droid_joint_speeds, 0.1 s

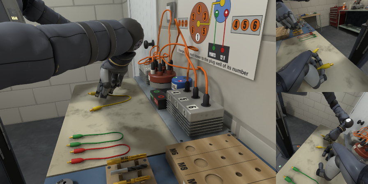R joints 42 58 -56 110 104 -77 -44, 362 -186 108, -33 0 -94, 0 100 0, 12, tips 18 28 107, 17 66 108, 7 43 74, -10 40 66, -22 39 60. L joints 48 32 -76 92 101 -73 -42, 340 47 16, -48 7 -87, 16 99 0, 2, tips 18 -34 106, 20 -58 108, 6 -45 63, -10 -43 55, -22 -41 51. Torso joints 786. Base. Camera 372 -721 321, 18 91 -37, 98 -21 -6

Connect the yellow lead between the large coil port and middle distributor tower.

[0.14, -0.82, -0.34, -0.33, -0.20, -0.36, 0.06, 0.88, 0.000, 0.000, 0.000, 0.000, 0.000, 0.000, 0.000, 0.000, 0.000, 0.000, 0.000, 0.000, 0.000, 0.000, 0.000, 0.00, 0.00, 0.00, 0.01, -0.01, 0.00, 0.01, 1.00, 0.000, 0.000, 0.000, 0.000, 0.000, 0.000, 0.000, 0.000, 0.000, 0.000, 0.000, 0.000, 0.000, 0.000, 0.000, 0.000, 0.000, 0.000, 0.00]
